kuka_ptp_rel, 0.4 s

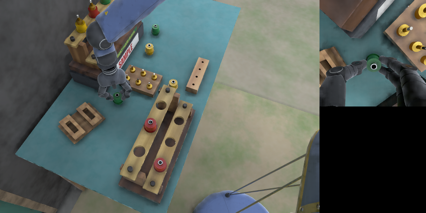R joints 87 27 -123 80 -56 3 -79, 833 -205 54, -1 0 -100, -71 -70 0, 28, tips 0 -26 176, 15 25 178, -15 25 178. Torso joints 895. Base. Camera 425 231 944, 20 -46 -86, -90 -43 2

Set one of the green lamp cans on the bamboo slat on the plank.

PTP_REL {A1 3.70, A2 1.97, A3 1.04, A4 5.72, A5 -2.76, A6 -0.06, A7 0.73}
GRIP(13.7)
SET_index({index_x 0.0, index_y -2.9, index_z -0.6})
SET_middle({middle_x 0.0, middle_y -1.8, middle_z -0.6})
